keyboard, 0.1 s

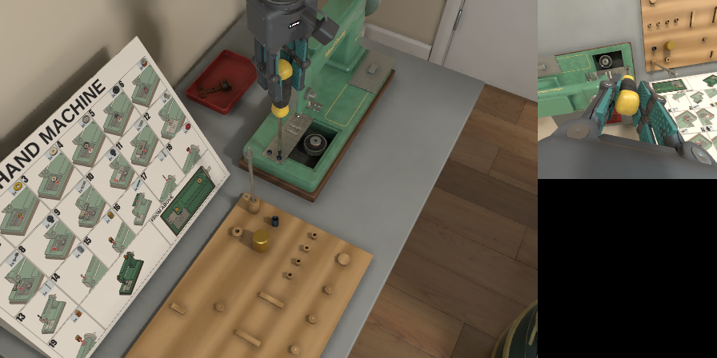R 13 594 596, 0 100 -1, -83 0 -55, 27. Base. Camera 840, -1 82 57, 100 1 0

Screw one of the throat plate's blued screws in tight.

> q1 x27
